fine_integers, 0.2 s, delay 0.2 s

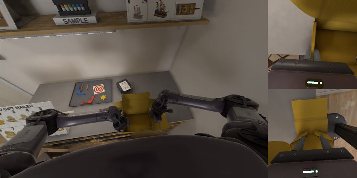R 318 -198 883, 0 -1 -100, -100 5 0, 53. L 326 43 853, 26 -1 -97, -5 -100 0, 8. Base. Head -9 54. Camera 124 -12 1588, 57 -9 -81, -15 -99 0
31834,-19800,88282,21666,-22671,32,5316,32564,4342,85293,31084,-826,4098,810,0,0,0,-1503,9499

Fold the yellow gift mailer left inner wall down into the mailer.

31790,-19782,87940,21695,-22659,29,5389,32565,4381,84758,31084,-820,4081,2009,2,-8,-3,-1505,9497
